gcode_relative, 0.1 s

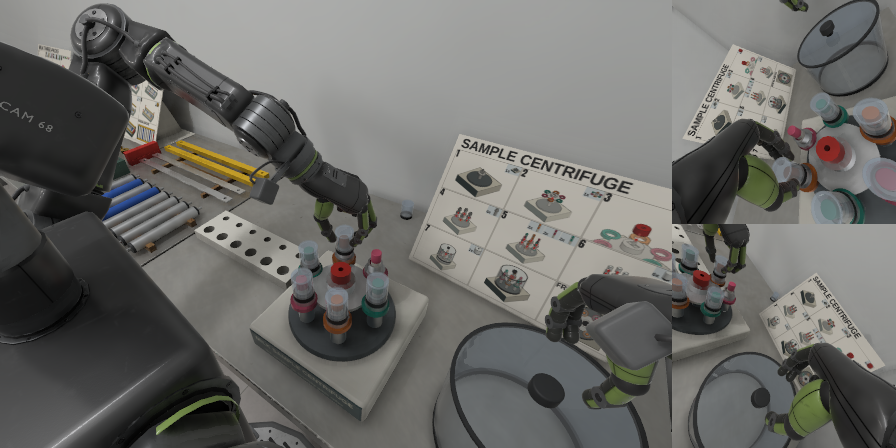R 341 -369 243, 0 0 -100, 81 58 0, 49, tips 15 15 124, 23 79 126, 6 79 125, -10 40 66, -21 39 60. L 379 -32 191, 10 7 -99, -60 80 -1, 23, tips 16 -26 124, 24 -62 125, 7 -66 125, -10 -43 55, -22 -42 50. Base. Camera 67 -307 550, 57 54 -62, 67 -74 -3

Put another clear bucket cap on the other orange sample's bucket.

T1 G91 G1 X0.0 Y0.0 Z0.0 A0.0 B0.0 C0.0 S48.8
T2 G91 G1 X1.2 Y0.0 Z-0.7 A-0.9 B0.1 C0.1 S7.4
